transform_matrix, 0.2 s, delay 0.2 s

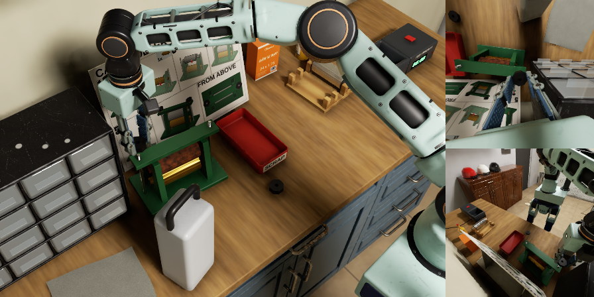R 624 259 1041, 0 0 -100, -20 98 0, 34. Base. Camera -9 615 1876, 45 -44 -77, -68 -73 1
matrix: -0.980 -0.201 0.004 0.624 -0.201 0.980 -0.002 0.259 -0.004 -0.003 -1.000 1.041; gripper: 0.034
base: 0.000 0.000 0.000

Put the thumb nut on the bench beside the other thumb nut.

matrix: -1.000 -0.018 0.000 0.582 -0.018 1.000 0.001 0.210 0.000 0.001 -1.000 1.041; gripper: 0.000
